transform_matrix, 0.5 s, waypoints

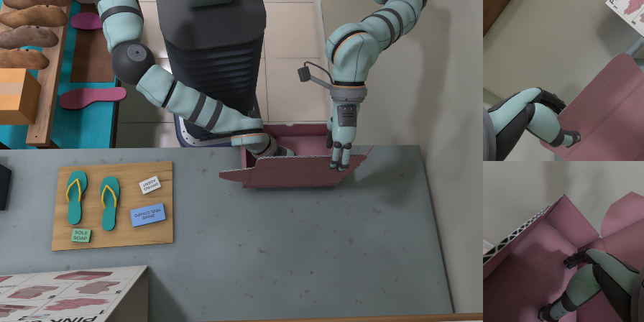R 552 106 13, 5 0 -100, 40 92 2, 81, tips 13 -7 103, 18 89 104, 3 90 105. L 634 156 287, 26 -4 -97, -96 14 -26, 38, tips 13 -13 105, 18 -64 106, 4 -64 106. Base. Camera 857 -96 981, -33 10 -94, 18 98 4
right matrix: -0.914 0.402 0.048 0.552 0.403 0.915 0.004 0.106 -0.042 0.023 -0.999 0.013; gripper: 0.081; thumb: 0.013 -0.007 0.103; index: 0.018 0.089 0.104; middle: 0.003 0.090 0.105
left matrix: -0.149 -0.955 0.255 0.634 -0.989 0.144 -0.038 0.156 0.000 -0.258 -0.966 0.287; gripper: 0.038; thumb: 0.013 -0.013 0.105; index: 0.018 -0.064 0.106; middle: 0.004 -0.064 0.106
base: 0.000 0.000 0.000

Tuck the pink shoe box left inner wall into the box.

right matrix: -0.916 0.399 0.045 0.552 0.399 0.917 0.000 0.105 -0.041 0.018 -0.999 0.008; thumb: 0.011 -0.006 0.103; middle: 0.004 0.088 0.106
left matrix: -0.149 -0.956 0.254 0.635 -0.989 0.144 -0.038 0.156 0.000 -0.257 -0.966 0.287; gripper: 0.020; thumb: 0.013 -0.022 0.105; index: 0.018 -0.053 0.106; middle: 0.004 -0.053 0.106
